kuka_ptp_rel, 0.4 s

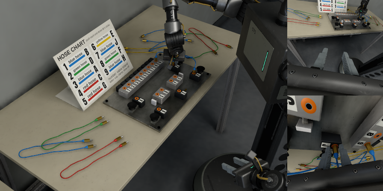R joints 103 28 -142 124 -75 -6 -74, 370 -394 66, -13 -49 -86, 97 -26 0, 22. L joints 128 101 -122 111 -58 44 -132, 385 435 250, 30 -81 -50, -94 -34 0, 40. Torso joints 790. Base. Camera 825 1118 1232, -14 -73 -67, -98 18 1

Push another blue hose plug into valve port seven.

R: PTP_REL {A1 3.08, A2 -1.13, A3 1.81, A4 2.27, A5 -1.30, A6 3.63, A7 1.86}
L: PTP_REL {A1 -0.02, A2 0.05, A3 0.03, A4 -0.05, A5 -0.07, A6 0.05, A7 -0.11}
